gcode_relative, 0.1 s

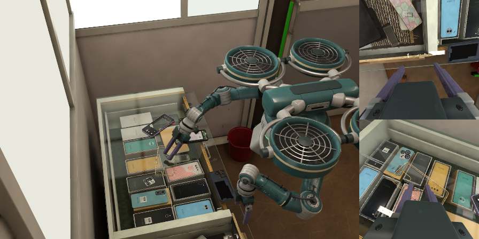R 545 -106 38, 58 20 -79, 33 -95 1, 32. L 330 278 77, 0 0 -100, 0 -100 0, 80. Camera 737 997 1305, -16 -71 -68, -98 22 0

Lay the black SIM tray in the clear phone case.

T1 G91 G1 X1.7 Y1.3 Z-5.2 A0.0 B0.0 C0.0 S27.2
